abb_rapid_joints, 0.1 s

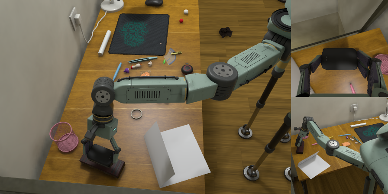R joints -51 99 91 41 -73 -84 116, 859 446 94, 13 42 -90, 95 -30 0, 95. Torso joints 541. Camera 615 789 888, 12 -60 -79, -99 -11 -7
MoveAbsJ [-50.7,98.8,90.9,41.4,-73.2,-84.4,116.4], vmax, fine, tool0;
g_MoveTo 95.4;
Set_torso [540.9];

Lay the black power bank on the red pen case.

MoveAbsJ [-50.8,98.3,91.0,41.9,-72.9,-84.0,116.0], vmax, fine, tool0;
g_MoveTo 86.6;
